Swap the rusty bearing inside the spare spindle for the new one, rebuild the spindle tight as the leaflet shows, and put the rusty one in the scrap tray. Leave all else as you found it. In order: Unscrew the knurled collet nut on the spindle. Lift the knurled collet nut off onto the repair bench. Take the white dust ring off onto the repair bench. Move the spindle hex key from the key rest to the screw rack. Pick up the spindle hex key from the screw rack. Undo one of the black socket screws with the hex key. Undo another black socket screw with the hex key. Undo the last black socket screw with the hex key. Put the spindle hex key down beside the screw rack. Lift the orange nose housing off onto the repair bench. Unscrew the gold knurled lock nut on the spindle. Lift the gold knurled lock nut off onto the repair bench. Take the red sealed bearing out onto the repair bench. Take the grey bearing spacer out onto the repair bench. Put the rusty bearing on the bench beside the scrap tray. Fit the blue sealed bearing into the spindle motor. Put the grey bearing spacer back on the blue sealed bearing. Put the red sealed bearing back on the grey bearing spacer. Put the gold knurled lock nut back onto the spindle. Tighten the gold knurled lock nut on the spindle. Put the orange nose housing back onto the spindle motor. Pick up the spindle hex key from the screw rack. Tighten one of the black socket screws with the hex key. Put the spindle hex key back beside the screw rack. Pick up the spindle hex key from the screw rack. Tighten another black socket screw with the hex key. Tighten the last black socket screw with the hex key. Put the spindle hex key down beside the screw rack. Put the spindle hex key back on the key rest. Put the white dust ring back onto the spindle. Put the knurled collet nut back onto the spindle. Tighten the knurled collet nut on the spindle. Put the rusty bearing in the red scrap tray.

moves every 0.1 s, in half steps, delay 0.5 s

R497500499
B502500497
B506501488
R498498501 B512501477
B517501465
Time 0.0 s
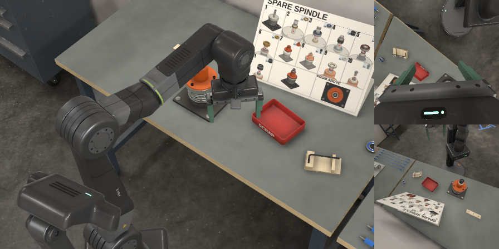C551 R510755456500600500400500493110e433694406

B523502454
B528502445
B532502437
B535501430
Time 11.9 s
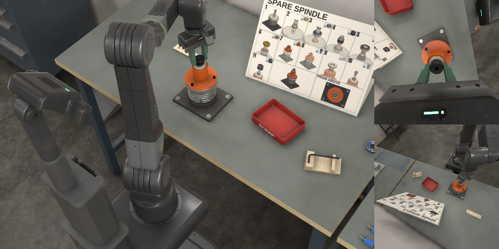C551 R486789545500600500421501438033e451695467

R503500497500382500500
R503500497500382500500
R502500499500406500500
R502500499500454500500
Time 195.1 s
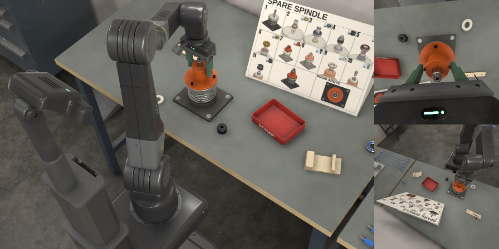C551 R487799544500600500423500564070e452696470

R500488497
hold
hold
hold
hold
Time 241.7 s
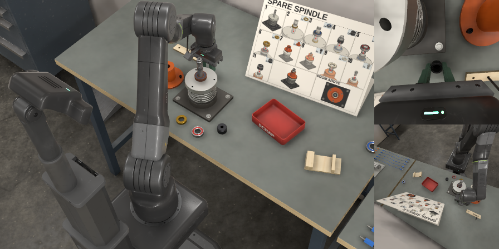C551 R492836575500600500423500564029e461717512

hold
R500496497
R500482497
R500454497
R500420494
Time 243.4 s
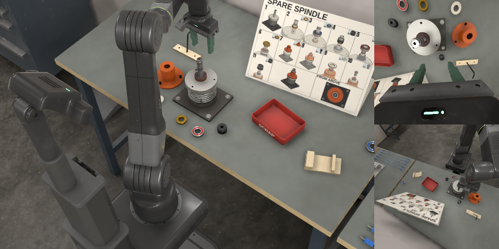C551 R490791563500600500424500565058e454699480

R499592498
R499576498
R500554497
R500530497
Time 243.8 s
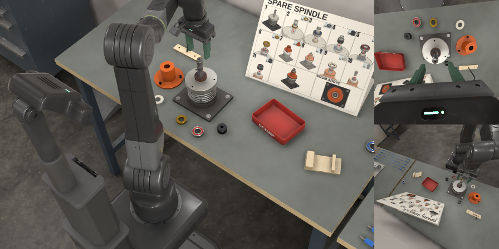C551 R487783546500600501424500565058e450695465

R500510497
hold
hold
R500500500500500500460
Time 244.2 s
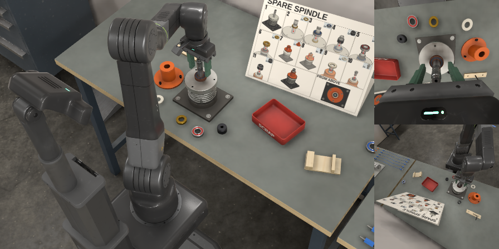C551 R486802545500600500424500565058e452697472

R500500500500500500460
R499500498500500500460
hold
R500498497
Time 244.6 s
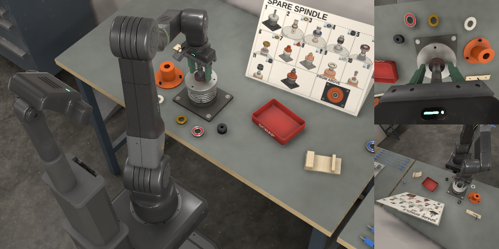C551 R486806545500600500424500565058e453697474

R502498499501500502460
hold
R499498498500500500500
R499486498
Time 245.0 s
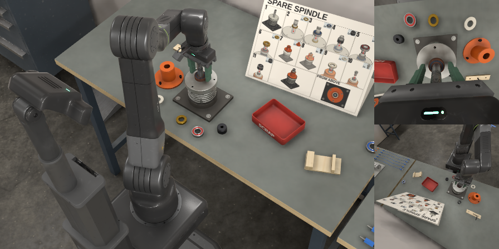C551 R486806545500600500424500565058e453697475

R499464498
R500446500
R499436498
R499432498
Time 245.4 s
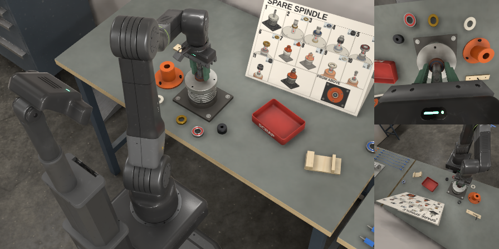C551 R487806545500600500424500565041e453697474

R499432498
R502436496
R506442492
R521462475
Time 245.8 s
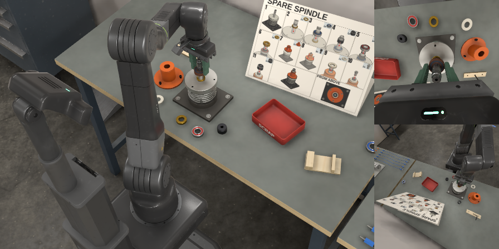C551 R486798545500600500424500565041e452696471

R538490452
R554518434
R566542423
R568558419
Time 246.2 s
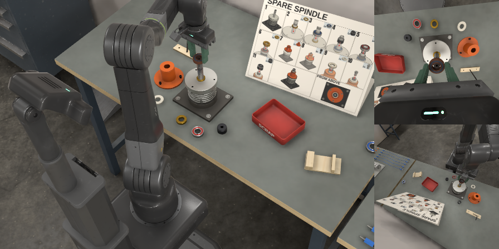C551 R487784544500600500424500565041e450695465

R565568422
R562576424
R560582428
R555588432
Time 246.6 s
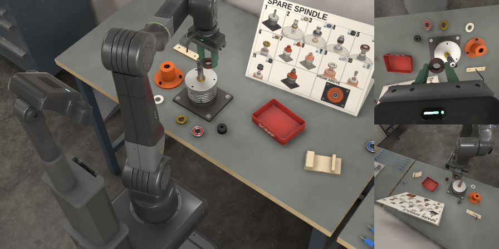C551 R494783536499600500424499565041e450694460

R552592438
R544596447
R535598458
R522590471
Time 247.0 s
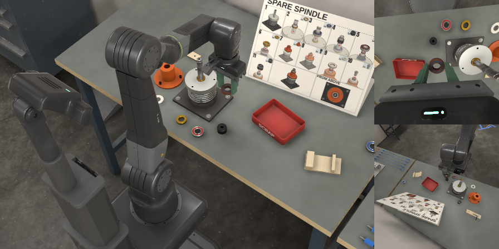C551 R510799517499600500424499565041e453694459

R511574485
R503552495
R500532497
R499516498
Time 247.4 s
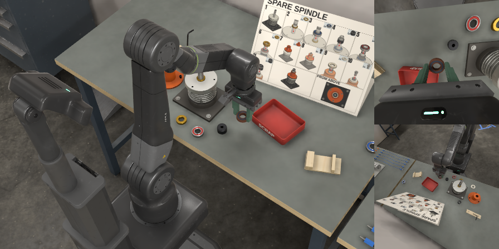C551 R520819505499600500424499565041e463697466

R497506500
hold
hold
hold
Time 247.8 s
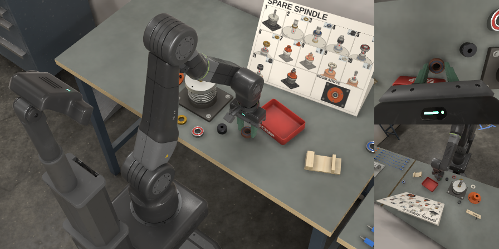C551 R523833502500600500424500565041e473701475

R499500498500500500517
hold
hold
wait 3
R502484499
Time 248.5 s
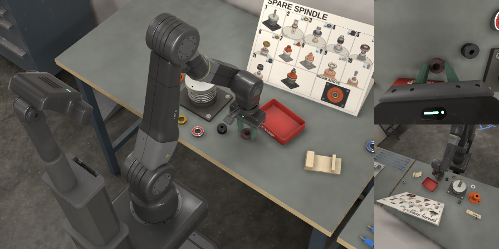C551 R523835502500600500424500565041e475702476

R504460499
R517442496
R539438491
R568442484
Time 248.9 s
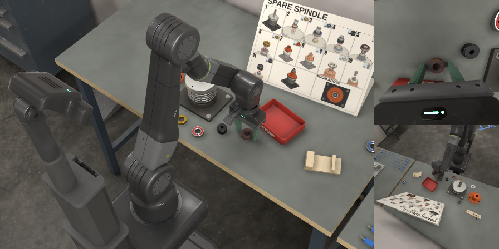C551 R523835502500600500424500565058e475702476

R595448480
R613458475
R620468475
R626476475
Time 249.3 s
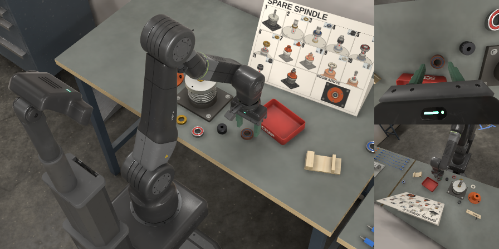C551 R524828502500600500424500565058e471700472

R627484474
R626492472
R626496472
R627500474
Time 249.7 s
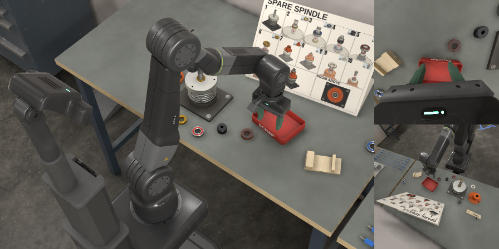C551 R543817498500600500424499565058e477700469

R627504474
R624512474
R623520472
R611528477
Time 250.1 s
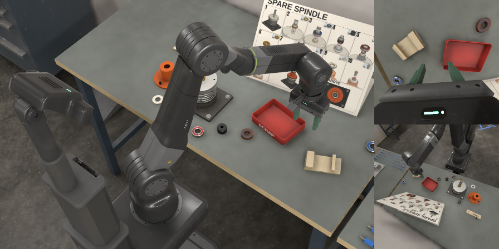C551 R571813492499600500424499565058e494708471

R594536481
R563540488
R530542493
R507532499
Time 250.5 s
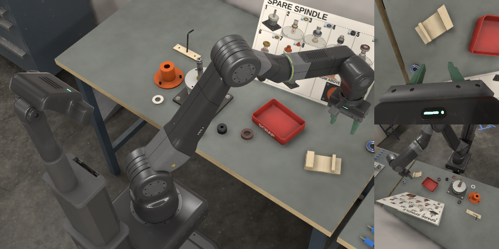C551 R595814487499600500424499565058e514721472

hold
hold
hold
R497498500
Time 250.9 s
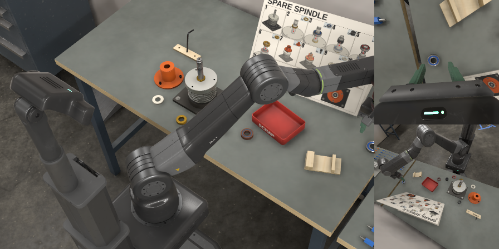C551 R619822482499600500424499565058e530739472

hold
R496498501
hold
hold
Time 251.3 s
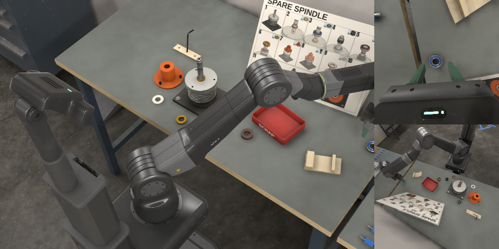C551 R621827482500600500424500565058e532741473

hold
R499518498
R502538496
R502542496
R499530498
R497514500
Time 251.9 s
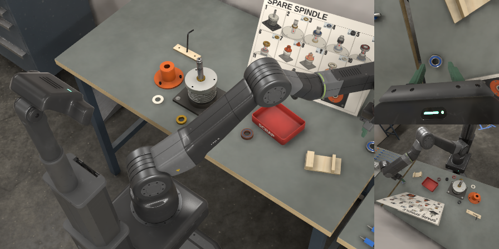C551 R620827482500600500424500565058e532741473

hold
hold
R497498500
R497498500502500499460
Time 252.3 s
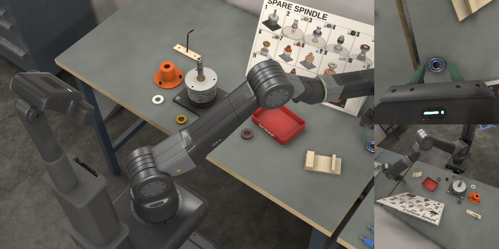C551 R621833482500600500424500565058e534744473

R497498500500500500460
R497498500500500500460
hold
R497496500500500500460
R497496500500500500490
R497492500500500500490
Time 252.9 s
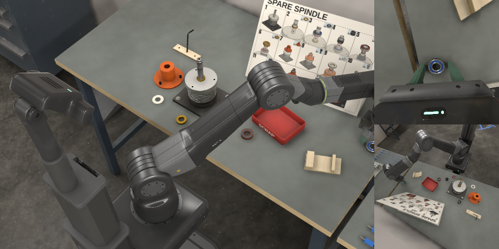C551 R621835482500600500424500565058e534745473

R494472502500500500490
R488446505
R463424515
R437416527
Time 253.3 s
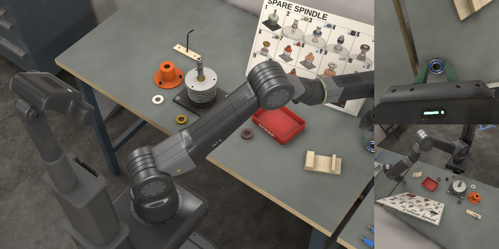C551 R621835482500600500424500565041e534745473

R416416540
R406424543
R400432545
R395436547
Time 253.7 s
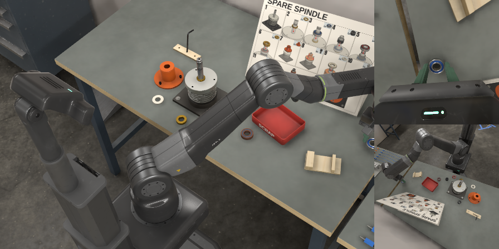C551 R620830482500600500424500565041e532742473

R392440549
R391442550
R391446550
R391448550
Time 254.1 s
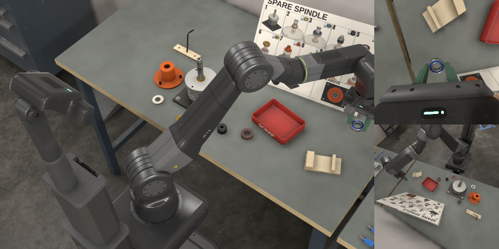C551 R607815489500600500424500565041e517725474

R389452552
R386454551
R386456551
R386456551
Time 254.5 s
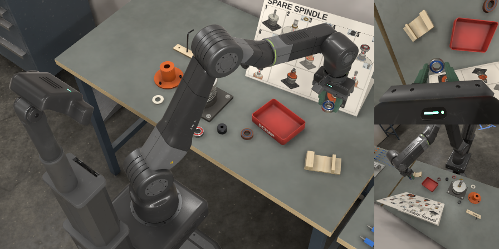C551 R582800500500600500424500565041e498711474

R388460553
R386462551
R385466553
R383468554
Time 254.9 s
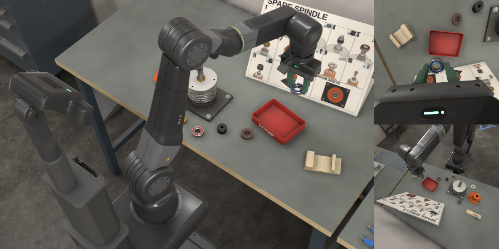C551 R558790511500600500424500565041e479702472

R383474554
R383478554
R383484554
R386494554
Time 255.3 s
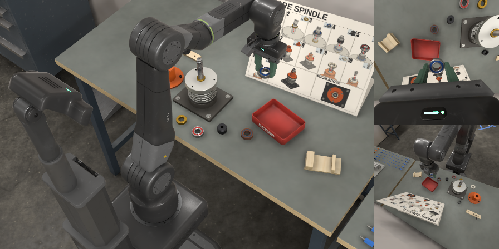C551 R538782521500600500424500565041e464697467

R401512547
R422528537
R453538522
R479538510
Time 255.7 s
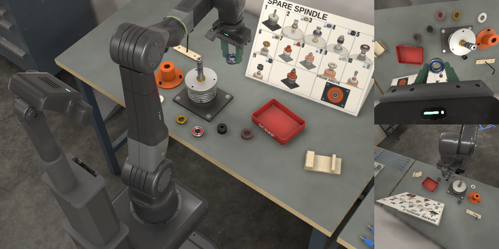C551 R510776534500600500424500565041e454695463

R496524501
R500508500502498499500
hold
R499498498500500500500
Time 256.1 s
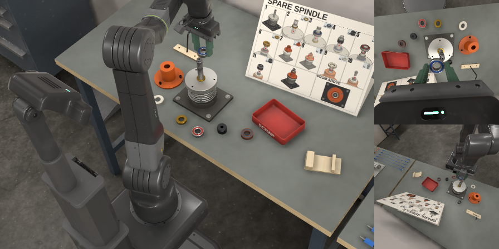C551 R491777542500600500424500565041e450695463

R499500498
R500508497
R500514497
R502516499
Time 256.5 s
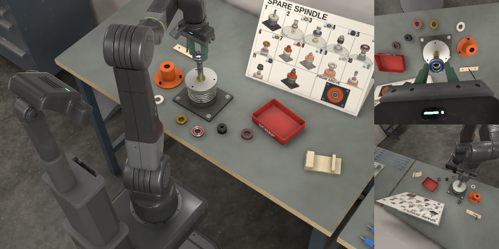C551 R486783545500600500423500564041e450695464

R502514499
hold
hold
hold
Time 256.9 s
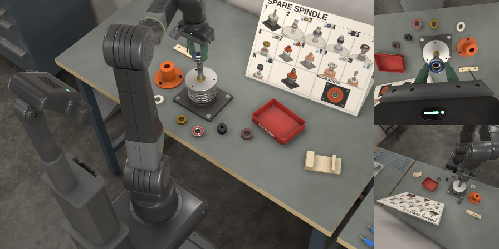C551 R486783545500600500423500564041e450695465

hold
hold
R500500497
hold
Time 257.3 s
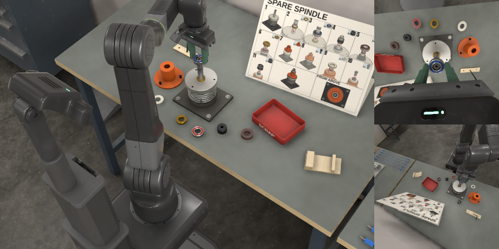C551 R486787545500600500423500564041e451695466

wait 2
R500516497
R500532497
R500542497
R500540497
R500540497
R500540497
R500540497
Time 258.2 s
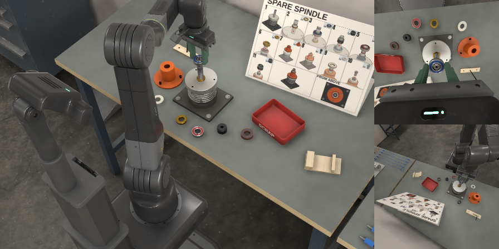C551 R486788545500600501423500564041e451695466

R500538497
R500528497
R500518497
R500508497
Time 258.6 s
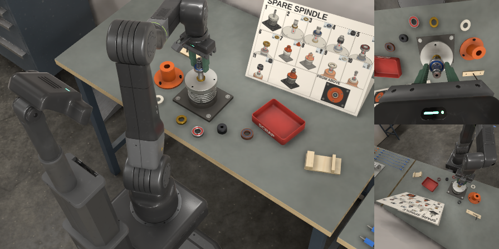C551 R486796545500600500423500564041e452696470

hold
hold
R500500497500500500515
R500500497500500500513
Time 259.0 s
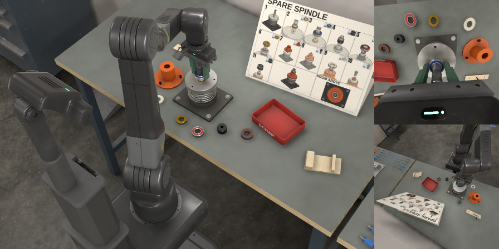C551 R487805545500600500423500564041e453697474

hold
hold
hold
hold
R499484498
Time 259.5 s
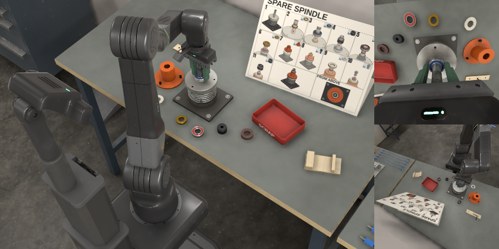C551 R486806545500600500423500564041e453697474

R499460498
R499434498
R502410499
R501406502
R501420504
